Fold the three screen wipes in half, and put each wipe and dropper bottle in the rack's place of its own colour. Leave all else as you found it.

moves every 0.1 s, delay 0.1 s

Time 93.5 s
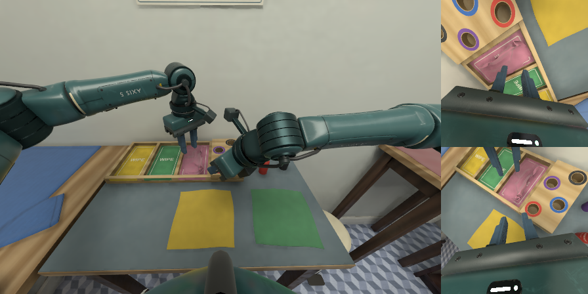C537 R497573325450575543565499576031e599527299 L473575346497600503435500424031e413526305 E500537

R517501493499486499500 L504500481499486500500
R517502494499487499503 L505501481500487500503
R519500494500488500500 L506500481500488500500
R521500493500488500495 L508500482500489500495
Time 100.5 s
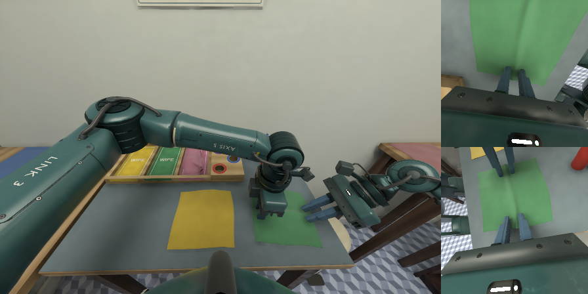C537 R558597304434575505506500600018e635541240 L527598305497600500495500400018e455532311 E500537

hold
hold
hold
R500502500500500500496 L500503500500500500496
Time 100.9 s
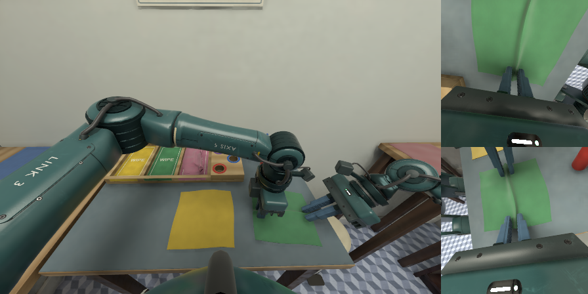C537 R557597304434575504506500600013e635541240 L527598305496600500495500400013e456532311 E500537

R500503500
R499503500
hold
R499503500500500499497 L500503501500500500497
hold
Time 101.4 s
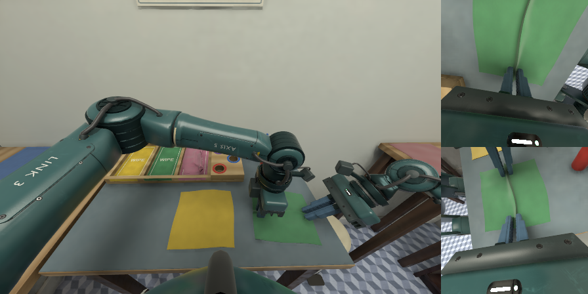C537 R557597304434575504506500600008e635541240 L527598305497600500494500400009e456532311 E500537

R500503500499500500504 L500503501500500500504
hold
R500503500500500500497 L500503500500500501497
R499503500500500500497
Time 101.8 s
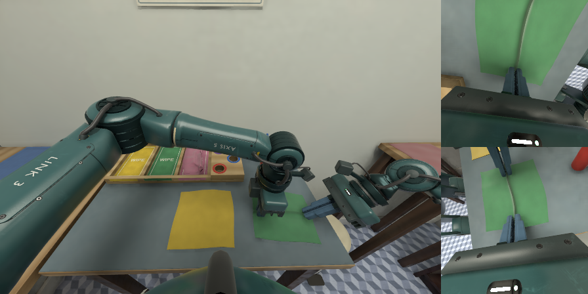C537 R557597304434575504506500600004e635541240 L527598305497600500494500400004e456532311 E500537

hold
hold
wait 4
R499499499 L499499501
R499495499499500499500 L499494501
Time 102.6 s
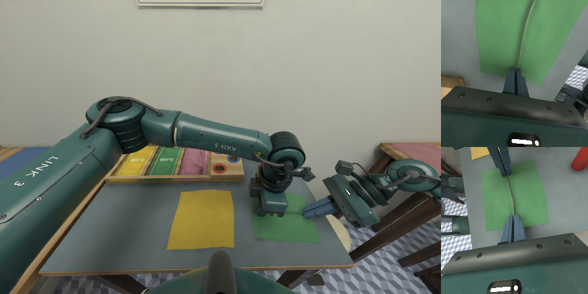C537 R557597304434575504506500600002e635541240 L527598305496600500494500400002e456531311 E500537

R499488500500500499500 L499486500
R498482500 L498481500
R497477501 L496477501
R495475501 L494475502
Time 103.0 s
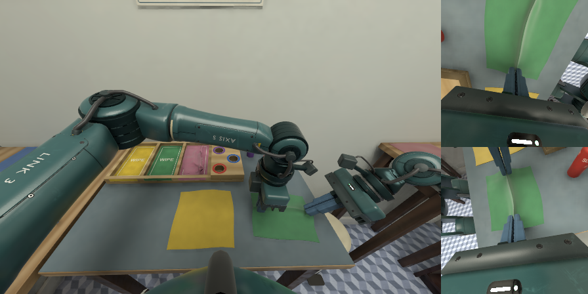C537 R557591304434575504506500600002e635541240 L526592306496600500494500400002e455529311 E500537

R491474502 L491475504500501500500
R488475504500501500500 L488476505
R485478505 L486478505500501500500
R484482505500501501500 L484481506500501500500
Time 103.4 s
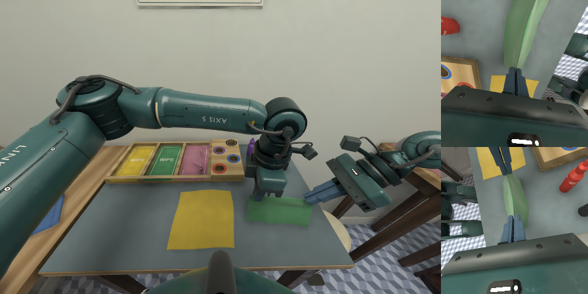C537 R553581305435576504507500600002e635540242 L523582307496600500493500400002e451524310 E500537

R481485506500502501500 L481485508
R479487508500502500500 L479488510500502500500
R477489510500503500500 L477489512500503500500
R476491511500503500500 L476490513500503501500
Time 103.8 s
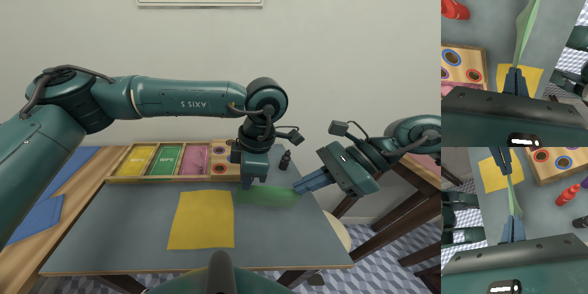C537 R544574308435576506509500600002e634540250 L514575311497600500491500400002e443521310 E500537

R475494511500503500500 L476492514500503501500
R475496511500504500500 L476495515500504500500
R475497511501505501500e490494524 L476497514500505500500
R476497509501505500500 L478498513500505501500
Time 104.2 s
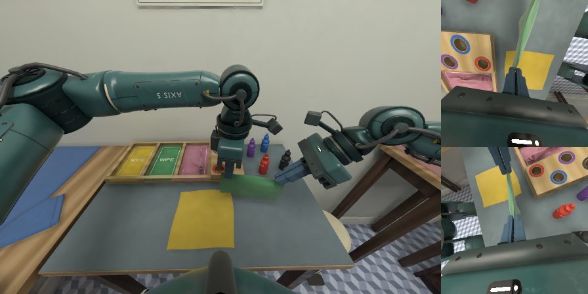C537 R534571312435575509515501599002e630539262 L503572317497600501486500401002e433520309 E500537

R475497508500506500500 L478498513500506501500
R475498507500507500500 L478499514500506500500
R474499505500507500500 L477499514500507500500
R475499504500508500500 L477498514500508500500
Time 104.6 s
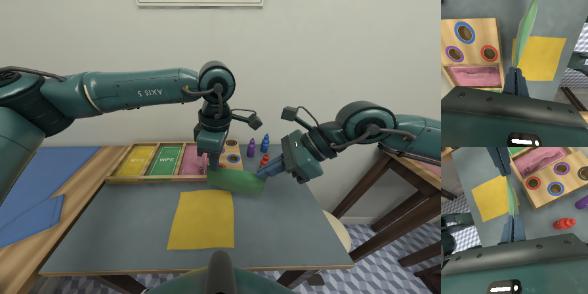C537 R523570316436576515524500597002e626536273 L494571322496600501477500403002e424521307 E500537

R475499505500509500500 L477498514500509500500
R475499506501510501500 L478498514500509500500
R476499506501510501500e482489521 L479499515500510500500
R477500505500510500500 L481500516500510500500
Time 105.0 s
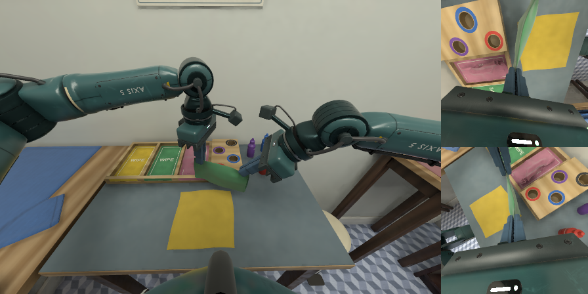C537 R513570318438575523535500594002e619534282 L485570328496600501466500406002e417523305 E500537

R478499506500510500500 L482500516500510500500
R479500506500511500500 L484500517500511501500
R481500507500512500500 L486500517500512500500
R482500507500513500500 L488501517500512500500
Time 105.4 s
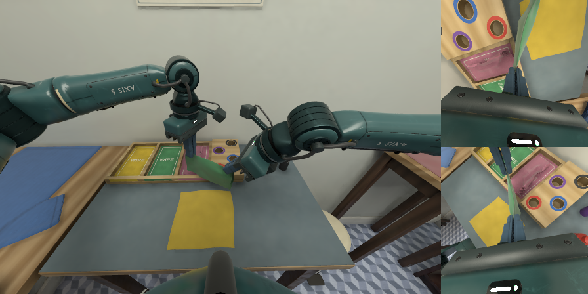C537 R503570320443575533550500587002e610530292 L477570336496600501450499413002e412524304 E500537

R482499507499513501500 L489501518501513500500
R482499507499514501500 L490501518501514500500
R482500507499515501500 L491500518500514500500
R481501507499515502500 L492499518500515500500
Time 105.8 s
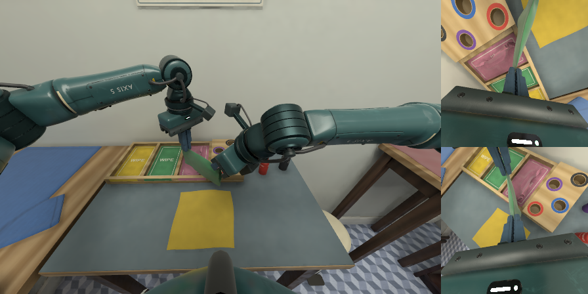C537 R495570323450575543566501575002e599527299 L472571343497600502434500425002e411526304 E500537

R481501507498516502500e469493514 L493499518500516500500
R482501507498516502500 L494500517500515500500e503499501
R482500507499515502500 L495500516500515500500
R482501507499515502500 L496499516501515500500
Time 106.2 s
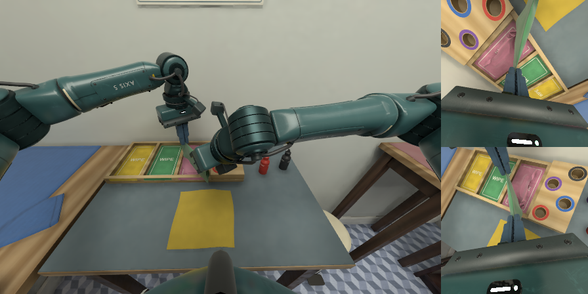C537 R488569326458575551580505560002e586524306 L469570350498600502421500439002e412526304 E500537

R482501507499515502500 L496501515501515500500
R483500507499515502500 L497501514500515500500
R483500506499515503500 L498501513500515500500
R483500507499514503500 L498500513500515500500
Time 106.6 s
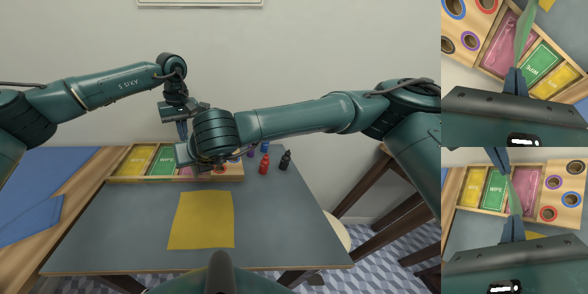C537 R480570330469575558592508538002e572524310 L468570358499600503408500461002e414527305 E500537

R484500507499514503500 L498500512501514500500
R485500507500514503500 L498501511501514500500
R484501507500514503500 L499501510500514500500
R484501507500514504500 L499501510500514501500
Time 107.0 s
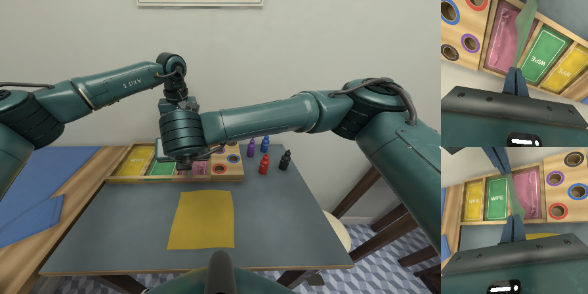C537 R474570332477575563597513521002e560524311 L467571362499600504402500479002e416527306 E500537

R486501506500513504500 L499501508500513501500
R489501505500511503500 L499501506501511500500
R491501504500509502500 L500501504501509500500
R493500502500506502500 L500501503500506500500
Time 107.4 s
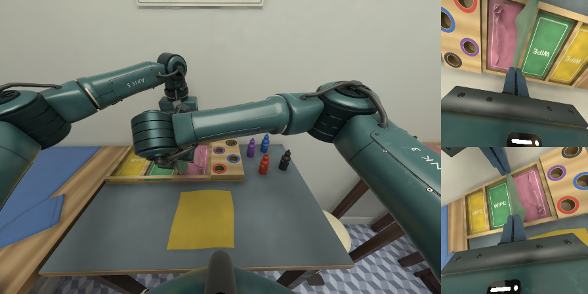C537 R467571335487574566598518500002e550525311 L467571366500600504400500499002e418528307 E500537

R497500501
hold
hold
hold
